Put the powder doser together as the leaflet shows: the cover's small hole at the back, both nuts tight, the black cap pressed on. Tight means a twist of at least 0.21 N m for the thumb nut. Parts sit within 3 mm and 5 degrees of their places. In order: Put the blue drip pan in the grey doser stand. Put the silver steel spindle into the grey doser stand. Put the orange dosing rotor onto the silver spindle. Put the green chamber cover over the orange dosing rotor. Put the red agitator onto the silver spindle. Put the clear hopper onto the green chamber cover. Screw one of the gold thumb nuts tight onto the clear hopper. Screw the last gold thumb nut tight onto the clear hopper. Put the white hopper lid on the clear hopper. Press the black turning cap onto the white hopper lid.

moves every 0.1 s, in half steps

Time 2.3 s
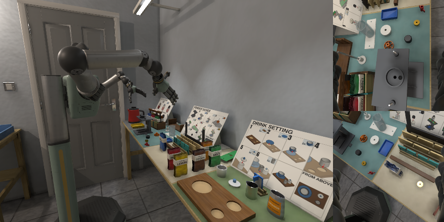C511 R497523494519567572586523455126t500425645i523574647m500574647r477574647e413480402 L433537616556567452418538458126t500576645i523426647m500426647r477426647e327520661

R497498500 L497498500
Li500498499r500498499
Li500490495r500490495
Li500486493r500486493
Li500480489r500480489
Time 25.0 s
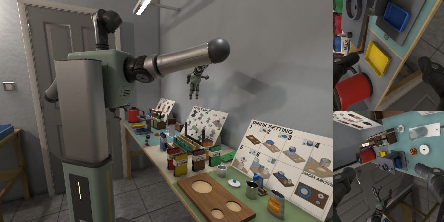C511 R541512546478565572509575435075t500448645i523603629m500541646r477603629e550470416 L399573606562568538449572453077t500548645i523398629m500454646r477398629e295524533

R480530540487548549500t500509500m500488500 L470462490545546531500
R480528540488548551500t500509500m500488500 L472462489544546532500
R480528540486550552500t500509500m500488500 L472460489543546531500
R479530538485548551500t500509500m500495500 L470460490543546531500
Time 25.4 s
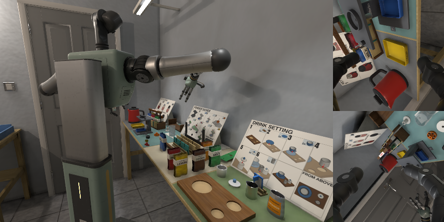C511 R537519555479565573456561434052t500458645i523603629m500527647r477603629e555477425 L392565604559570540424565500077t500548645i523398629m500454646r477398629e289512532

R479530538488548551500t500509500m500495500 L469460488541546532500
R480530537488548551500t500510500m500496500 L472462489541546532500
R479532538486548552500t500511499m500497500 L470462490541548532500
R480532540488548551500t500508500m500499500 L469464488539548533500
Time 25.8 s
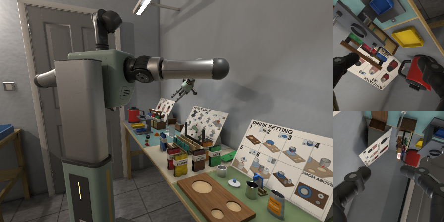C511 R532526564479564574417529452037t500469645i523603629m500523646r477603629e558486435 L386557602556571542419538545077t500548645i523398629m500454646r477398629e284499530

R480530540488546551500t500507498i500499501m500488497r500499501 L472462489539546533500
R479532538489546553500t500501500i500499500m500499500r500499500 L472462489539546533500
R479532538488548554500t500503500 L469462488539548533500
R481532539488546551500t500505499m500496499 L471464487539548533500
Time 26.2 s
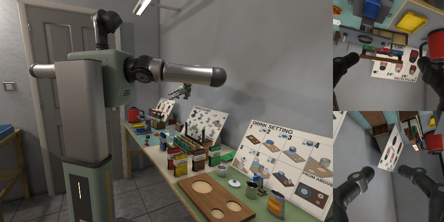C511 R528533574480563575402489484030t500473645i523599632m500521646r477599632e559495445 L380549600553572544436500577077t500548645i523398629m500454646r477398629e281482527

R480532540489546553500t500514496i500499500m500482493r500499500e497536547 L471462487538548534500
R479532538488546554500t500501501i500504496m500503501r500504496 L472462489538548534500
R479532538488546554500t500499501 L472462489538550534500
R481534539489546553500 L471464487536550535500
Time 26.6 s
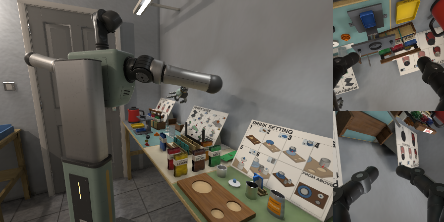C511 R524541583481562576415450519025t500477644i523597634m500520646r477597634e558503455 L374541598550574546473463589077t500548645i523398629m500454646r477398629e282464521

R481532539489546553500t500498501 L469464488536548535500
R480532537489546553500 L471464487536548535500
R479532538489546553500 L472464489535548537500
R480532540489546553500 L472464489535550537500
